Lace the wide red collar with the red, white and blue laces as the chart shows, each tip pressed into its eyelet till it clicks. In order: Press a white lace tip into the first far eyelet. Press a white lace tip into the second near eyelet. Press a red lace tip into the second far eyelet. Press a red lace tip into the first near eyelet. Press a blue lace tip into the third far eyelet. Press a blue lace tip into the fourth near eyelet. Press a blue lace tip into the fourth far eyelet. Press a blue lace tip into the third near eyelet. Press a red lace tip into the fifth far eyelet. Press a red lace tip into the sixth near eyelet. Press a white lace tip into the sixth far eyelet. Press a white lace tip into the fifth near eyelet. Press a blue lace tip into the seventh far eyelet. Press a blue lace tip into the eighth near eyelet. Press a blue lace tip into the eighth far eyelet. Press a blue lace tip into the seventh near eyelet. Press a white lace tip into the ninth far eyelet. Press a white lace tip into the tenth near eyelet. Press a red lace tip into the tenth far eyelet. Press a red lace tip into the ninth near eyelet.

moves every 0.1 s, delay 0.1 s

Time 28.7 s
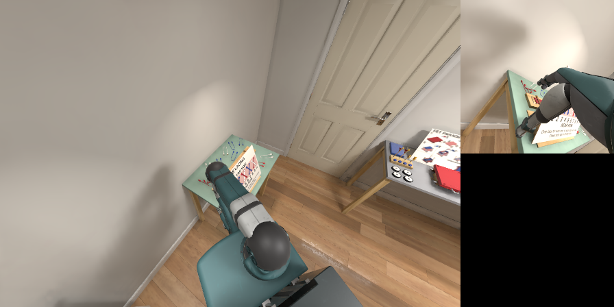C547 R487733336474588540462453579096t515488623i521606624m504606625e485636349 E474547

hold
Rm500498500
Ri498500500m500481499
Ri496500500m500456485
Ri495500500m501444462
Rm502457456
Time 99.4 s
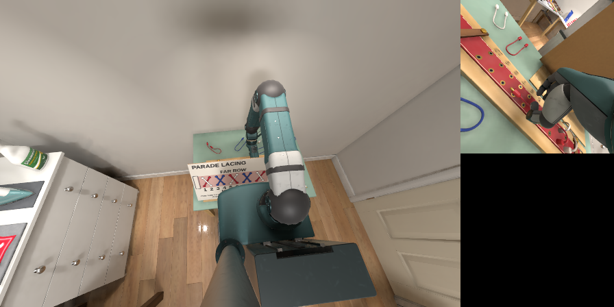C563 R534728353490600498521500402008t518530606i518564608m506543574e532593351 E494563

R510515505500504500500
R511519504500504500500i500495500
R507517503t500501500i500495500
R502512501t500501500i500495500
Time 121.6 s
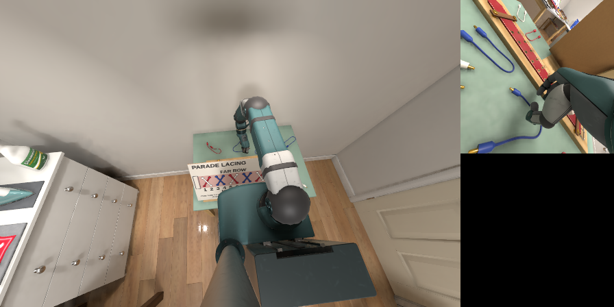C563 R522734377490599497531500405010t518529606i517565608m507544574e524611352 E494563

R512520503500503500500i501495500
R507518503i500495500
R502512501t500501500i500495500
R500506500t500501500i500495500
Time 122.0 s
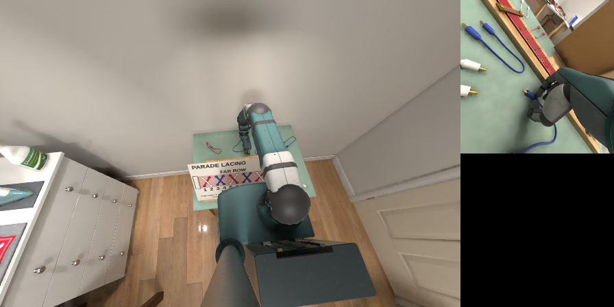C563 R526742378490599497528500404002t518534606i518559608m507544574e527619352 E494563

Rt500502500i501495500
Rt500503500
Rt500503500i500496501
Rt500504500i500496500
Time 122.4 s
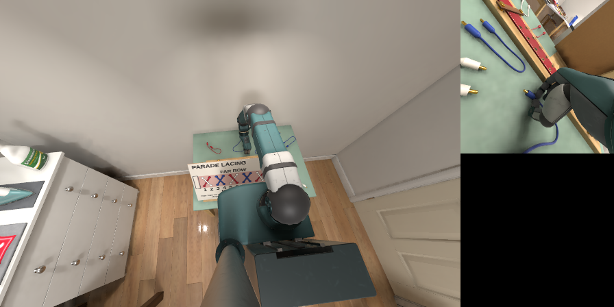C563 R526742378490599497528500404000t518536607i519554607m507544574e527620352 E494563

hold
R500503501500500500500t500505499i501496499
Rt500500499i500499500
R501503500t500503498i500497499m500500499
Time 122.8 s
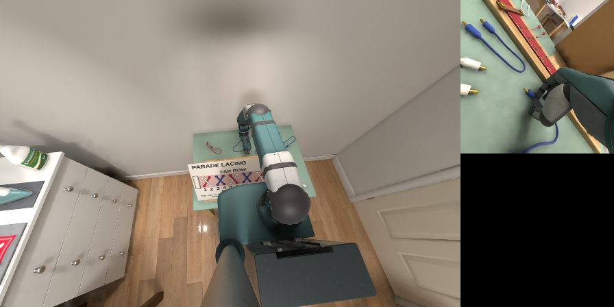C563 R526742378490599497528500404000t518537607i519553608m507544574e527620352 E494563

Rt501506496i501494497m500500497
Rt501508496i502493497
R500501500i501493497m500500497
R500498500m500500497
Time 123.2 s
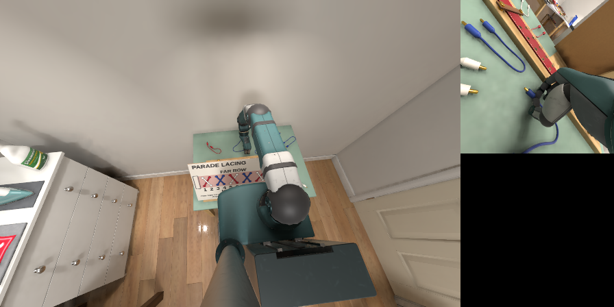C563 R526742378490599497528500404000t518538606i521552607m507544572e527620352 E494563

R501492500m500500497
R501486500t500506497i501496498m500500497
R500481501t500504498i501497499m500500497
R500481500m500500497
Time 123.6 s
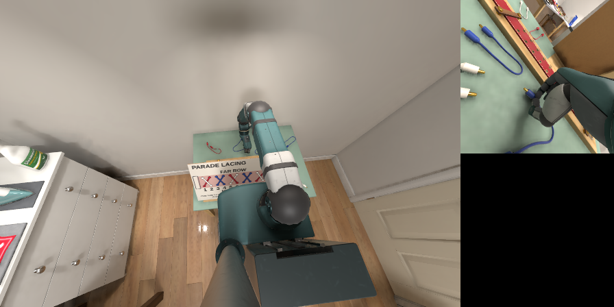C563 R526738378490599497528500404000t518538607i519551607m507544568e527616352 E494563

R500488500m500500497
Rm500501498
hold
R500500500
R500497501
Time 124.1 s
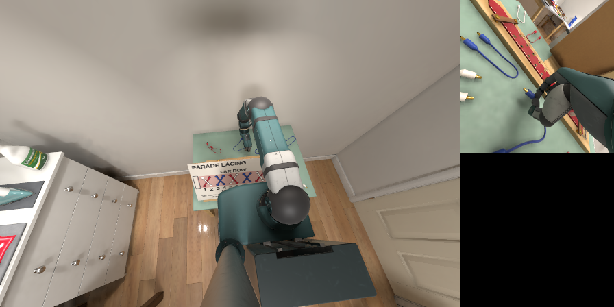C563 R526734378490599497528500404000t518537607i520552608m507545565e527611352 E494563

R501483505501501500500m500500501
R501468513504501500500
R498457529514501502500
R496453542523500503500
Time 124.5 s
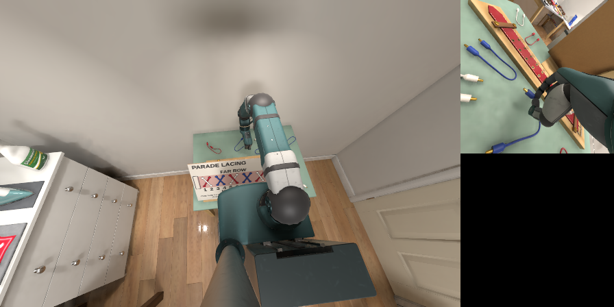C563 R526727381490599500527502404000t518537607i520552608m507545565e528605352 E494563

R495448547527500504500
R495446542526500504500
R496439527517500502500
R499434511506499501500
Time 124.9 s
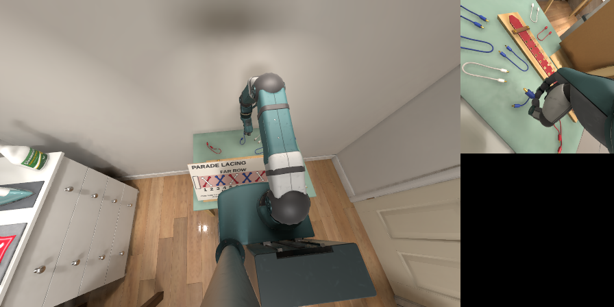C563 R524706400485593534526537411000t518537607i520552608m507545565e529582347 E494563

R502444500500495501500
R507458494498491502500t500506497i500496498m500500499
R513474487493491502500i500495497m500500498
R519484480488493502500t500507496
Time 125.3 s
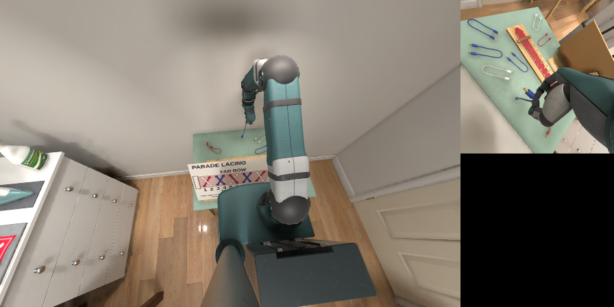C563 R525683402480590538530542415000t518538607i520552608m507545565e531565339 E494563

R526493473486495502500t500508496i501494497
R531497466485498503500t501508495i502493496m500500499
R537500459485501503500
R540500455485504503500
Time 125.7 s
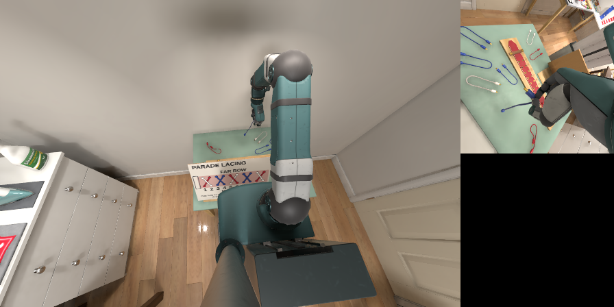C563 R535678390475595519536528411000t518538607i520551608m507545563e537562337 E494563

R541500453485506504500
R539500455485506505500i496495497
R534501460486505506500
R529501465486504508500
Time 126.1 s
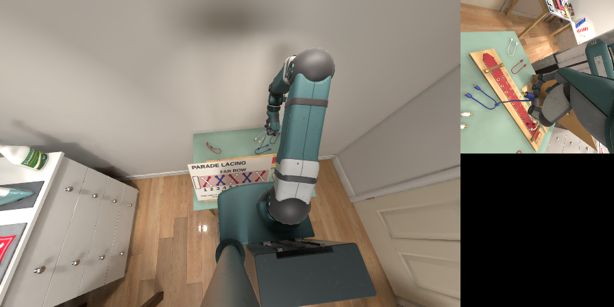C563 R552678370469595502528511405000t519538606i524550607m507545563e548560335 E494563

R522500473487501509500i500493496
R516501481487499511500
R509509489488496512500
R500518495489493513500t500508496i499494496
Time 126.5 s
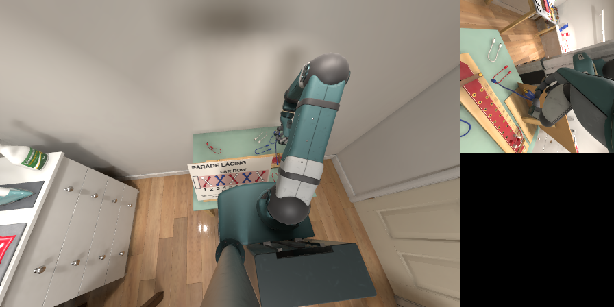C563 R562678358456589485525496403000t518538607i521551608m507545563e558564336 E494563

R478527497490487514500t500507497i498495497
R456533496491480514500t500505498i499497498
R441531494491476514500i500497498m500500501
R438525493492475513500
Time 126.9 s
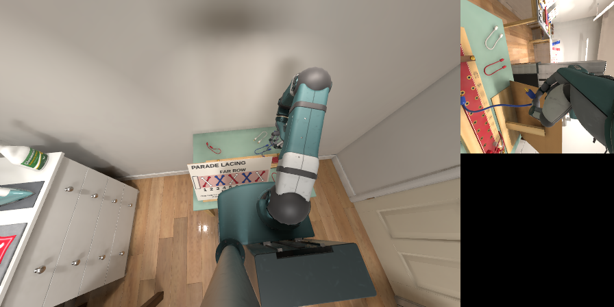C563 R553688355445575463544489411000t517538607i519552608m507545563e555579345 E494563

R440525493493475513500i500495497
R442529493493475513500t501506497
R447536494493477513500t501507496i501494496m500500499
R452542495493480513500t501508496i501493496
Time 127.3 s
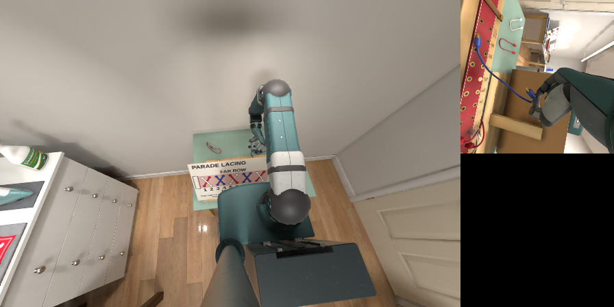C563 R528698351451558435575490435000t517538607i519552608m507545564e533594351 E494563

R460548494492482512500
R469551493492486511500
R482544495495491507500t501508496
R494531498
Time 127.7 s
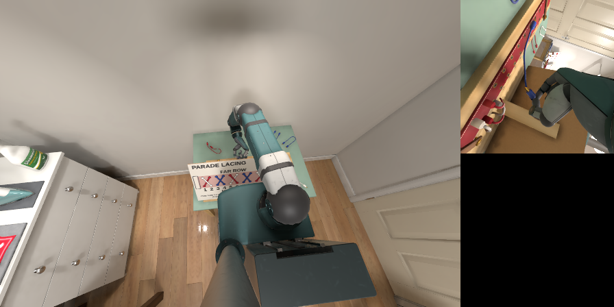C563 R510717347463542417591498459000t517538607i519552608m507545563e517621350 E494563

R501516501501500501500
R502506501t501507496
Rt501505498i501496498
Rt501504498m500500501
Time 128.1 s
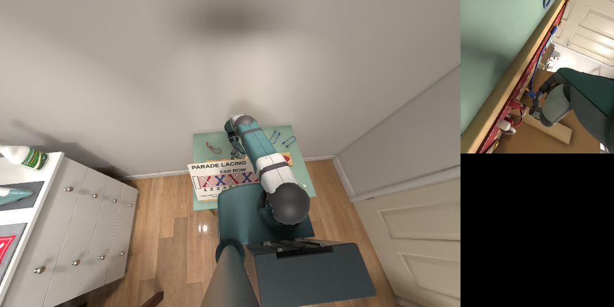C563 R508725346465539415592500462000t517538607i519552608m507545563e515631348 E494563

hold
Rm500500502
R500501500
R499503498
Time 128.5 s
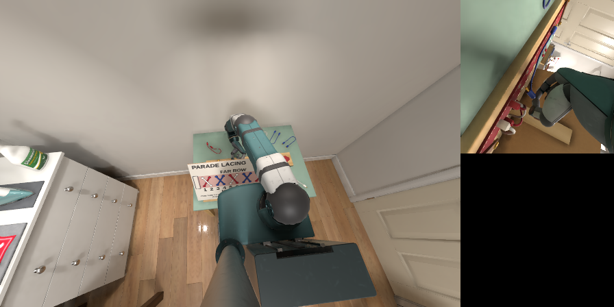C563 R508725347465540415592500462000t518538607i519552608m507545564e515631348 E494563

R499505498500499500500
R499507499
R500507500
R500505500
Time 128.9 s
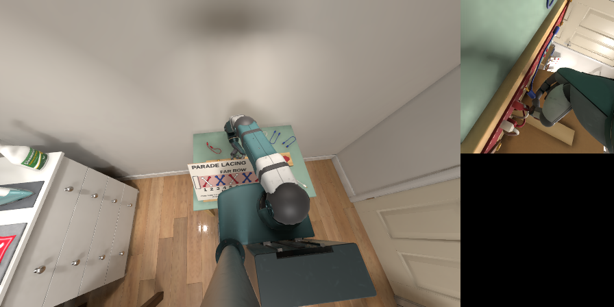C563 R508727346465540415593500462000t518538607i519552608m507545565e515633347 E494563

R500503500
R500502500
Rt501505497
R501502501t501506497i501495497m500500499
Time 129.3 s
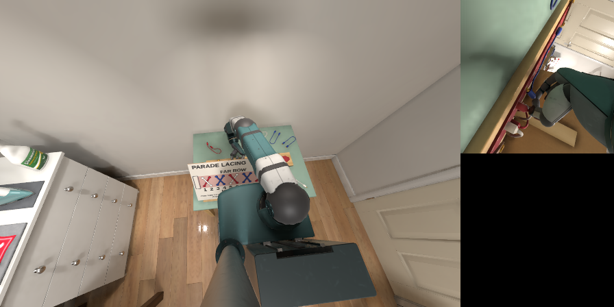C563 R508729346465540415593500462000t517538607i519552608m507545565e515635347 E494563

R501502502i501494496
R502501504500501500500t501507496i501493496m500500498
R502501505t501508495i501493495
R503501506500501500500
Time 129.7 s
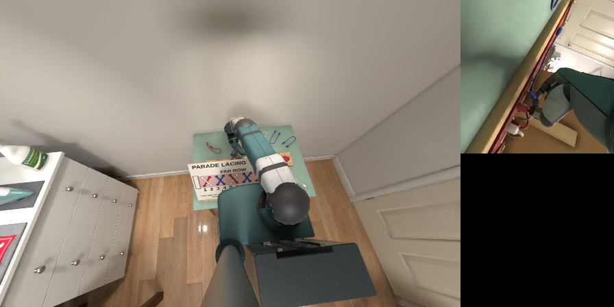C563 R508729347465540415592500462000t517538607i519552608m507545564e516635347 E494563

R503502507500501500500i502492495
R503502507500501500500
R503503506500501500500t502508496
R503503506500501500500
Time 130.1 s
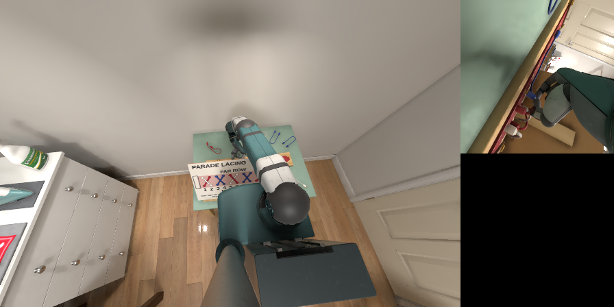C563 R509729349463540416592501460000t516538606i520552608m507545563e517637347 E494563

R502501504
hold
hold
R499501500
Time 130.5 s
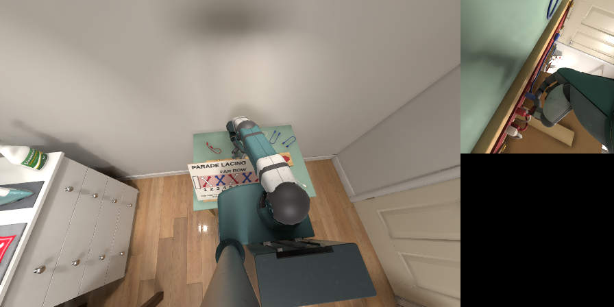C563 R509729350462540417591501459000t516539606i520552608m507545563e518638347 E494563

R500502500
R500503500
R501505500
R500505500
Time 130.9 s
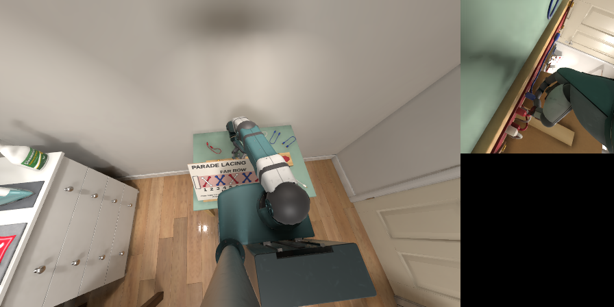C563 R509729350462540416591501459000t516539606i520552608m507545563e518639346 E494563

R499504500
R499503500
hold
hold
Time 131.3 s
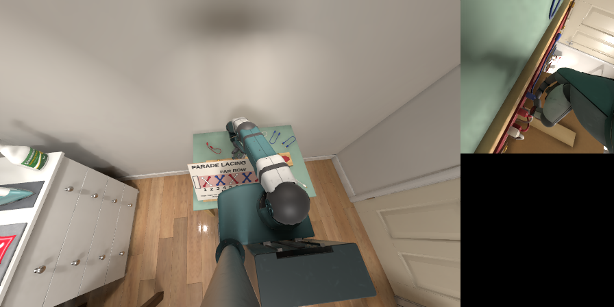C563 R509730350463540416591500459000t516539606i520552608m507545563e518640346 E494563

R500502500t503506497i501494496m500500501
R500501500t502500499i499500498m500499505
R500500500t502494501i499508499m499501507
R500498501t502492501i498511500m499499510
R501493502t502491501i497511500
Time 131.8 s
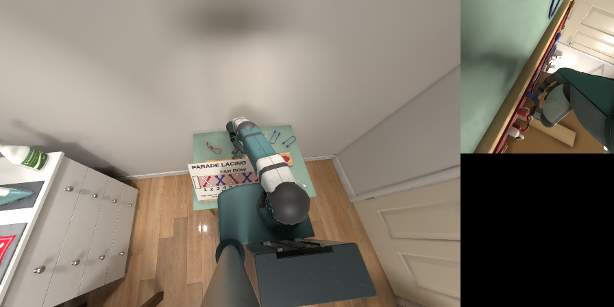C563 R509730350463540417591501459000t516538605i520554607m507544567e518639346 E494563

R502488504499501500500t501495500i498506500
R503480506t500498500i499501500
R505476507501503499500
R516483505508508491500t500501500
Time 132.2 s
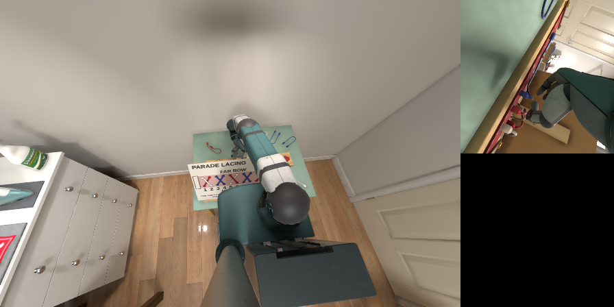C563 R510725351462540417591500458009t518530606i518564607m506543574e518634348 E494563

R527493501515515482500
R532498499520520477500
R531499499521522475500
R529499499520523475500
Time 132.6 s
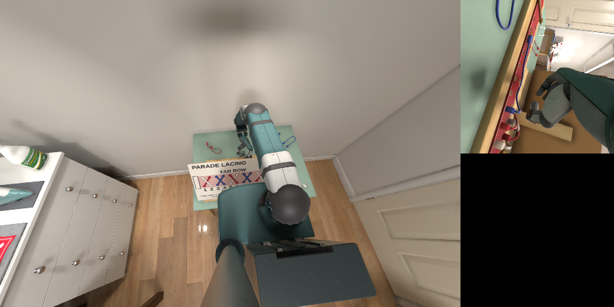C563 R520722353458563434580492441008t518530606i518564608m506543574e525615352 E494563

R528499499519525475500
R528501500518526476500
R527503500517527477500
R524506500515526480500
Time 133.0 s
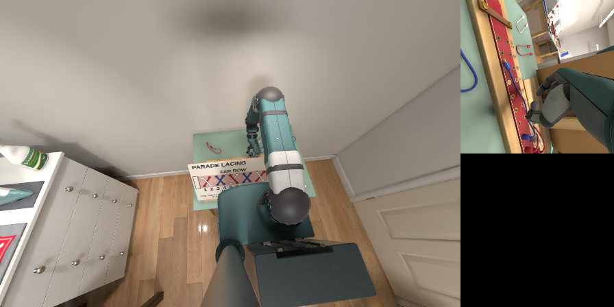C563 R533723354468590470549489414008t518530606i518564608m506543574e535599352 E494563

R520509500513523483500
R515510500509518487500
R510509500506512492500
R504506500
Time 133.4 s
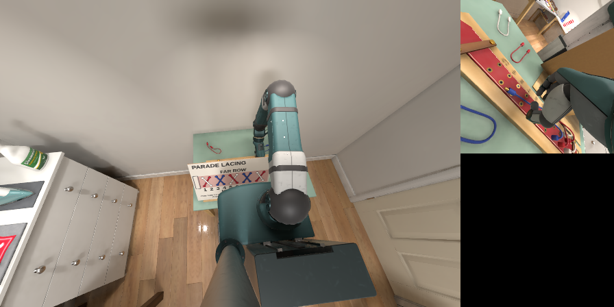C563 R543726355487599496516498401008t518530606i518564608m506543574e541593351 E494563

R501502500501501499500
hold
hold
R505508502500502500500t499504500i500495500
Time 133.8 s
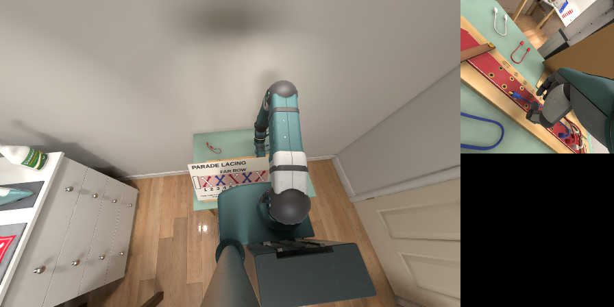C563 R544728356489599499511500401008t518530606i518564608m506543574e542593351 E494563

R511516503500504500500
R511520503t500504500i501495500
R507518502500502500500i500495500
R502512501t500502500i500495500
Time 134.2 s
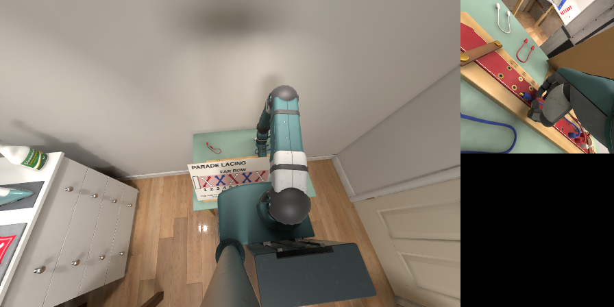C563 R548734357489599499507500400002t517534606i518559608m506543574e545599352 E494563

R500506500t500502500i500495500
Rt500497500i501495500
Ri501495500
hold
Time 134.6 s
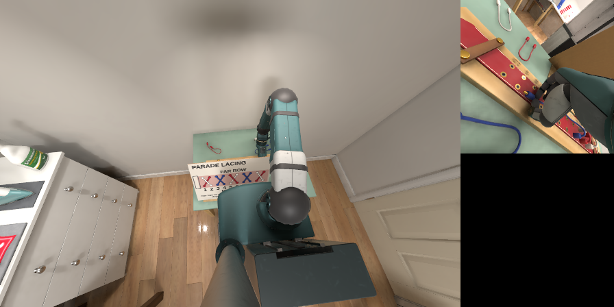C563 R548736357490599499506500400000t518535606i519553608m506543574e546602353 E494563

Ri500496500
Ri500496500
Rt500502499i500499500
Rt501506498i501497499m500500498
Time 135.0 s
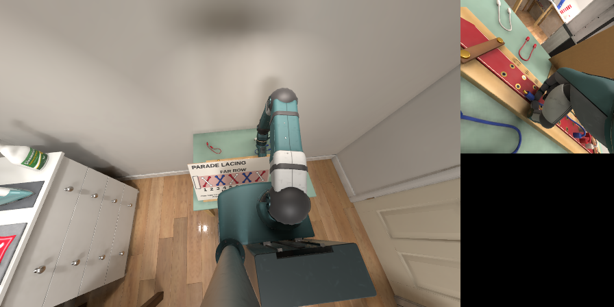C563 R548736357490599499506500400000t518532607i520549607m506543574e546602352 E494563

Rt501509497i501495497m500500497
Rt501508497i501494497
Rt500508496i501494496m500500497
R500499501m500500497
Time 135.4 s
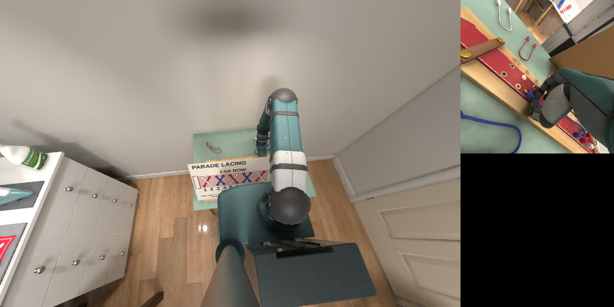C563 R548736357490599499506500400000t518535606i520549607m506543571e546602352 E494563

R500497501m500500497
R500492500t500507497i501495497m500500497
R501486499t500505498i501497498m500500497
R500481499t500504499i501497499m500500497
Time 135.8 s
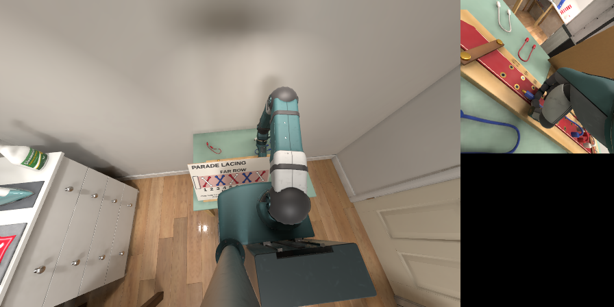C563 R548734357490599500506500400000t518535606i520549607m506543567e546600352 E494563

R500481500m500501498
R500488500
hold
hold
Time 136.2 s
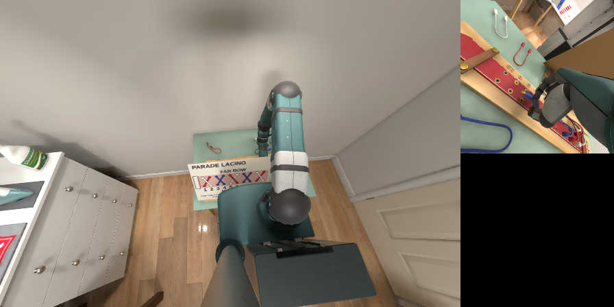C563 R548728357490599500506500400000t518535607i521549608m506544565e546594351 E494563

R500500500
hold
R499497500
R494487500498496502500
R487473499497491504500
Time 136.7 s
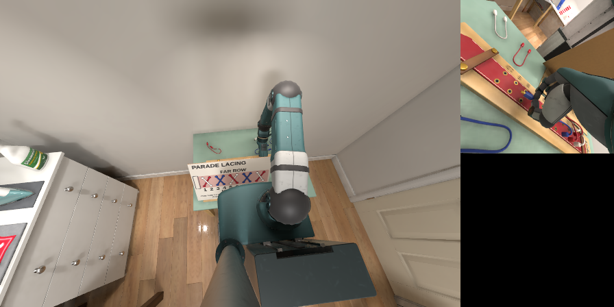C563 R548727357489599499507500400000t518535607i521549608m506544565e545593351 E494563

R478458497494484508500
R469449494491478512500i500496497
R458452491488472514500t500506497i500495497m500500499
R448462486487469514500i500494496
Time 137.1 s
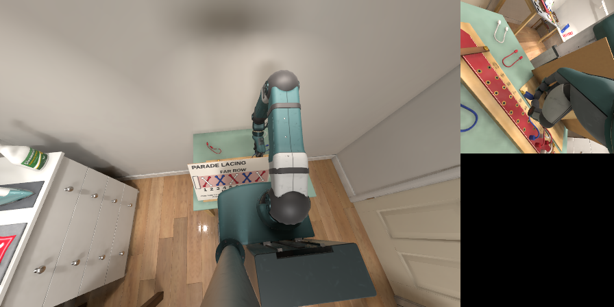C563 R537709355478597486533493406000t518535607i521549607m506544565e538582348 E494563

R443469483486468514500t500507496m500501498
R442474481485467514500t500508496i500493495
R446488478484468514500t500509496i500493495
R453506476483471513500
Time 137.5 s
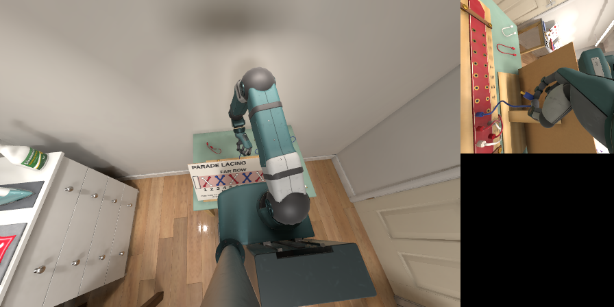C563 R512696346474586455574487433000t518536607i521549607m506545563e519577343 E494563

R466531474482475513500
R482550474482480513500
R512552481482492514500
R538543492482503515500
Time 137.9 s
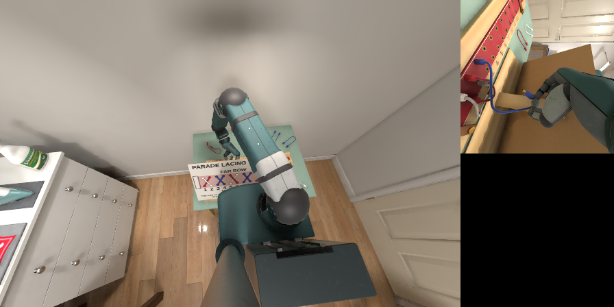C563 R500709334480566428593490465000t518536607i519549608m506545563e502593342 E494563

R548532509484510515500
R543524521487512513500
R527519522492509509500
R512516517496504505500
